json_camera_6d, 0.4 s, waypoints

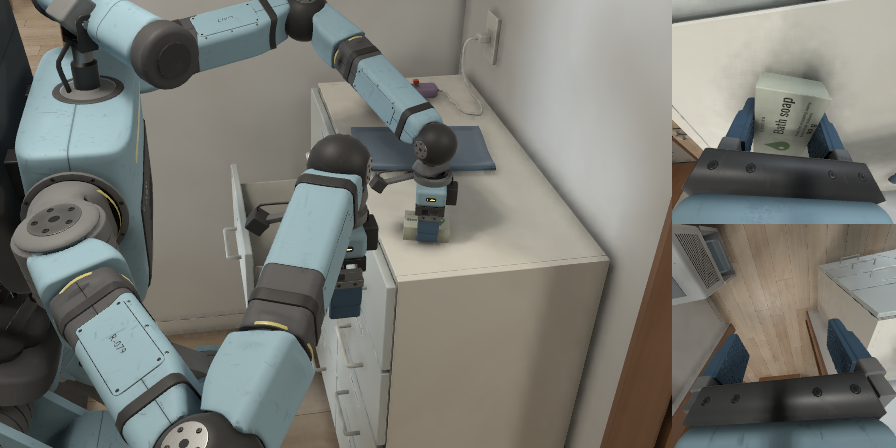R 1 76 1056, -2 83 55, -18 -55 82, 94. L 173 3 1543, -2 83 55, 11 -55 83, 58. Camera 1729, 2 -83 -55
{"right": {"position": [0.001, 0.076, 1.056], "rotation": [-0.983, 0.086, -0.160, -0.181, -0.545, 0.819], "gripper": 0.094}, "left": {"position": [0.173, 0.003, 1.543], "rotation": [-0.993, -0.079, 0.083, 0.113, -0.550, 0.828], "gripper": 0.058}}

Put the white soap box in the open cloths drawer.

{"right": {"position": [0.001, 0.076, 1.056], "rotation": [-0.983, 0.086, -0.160, -0.181, -0.545, 0.819], "gripper": 0.094}, "left": {"position": [0.154, -0.060, 1.532], "rotation": [-0.990, -0.088, 0.108, 0.139, -0.548, 0.825], "gripper": 0.052}}
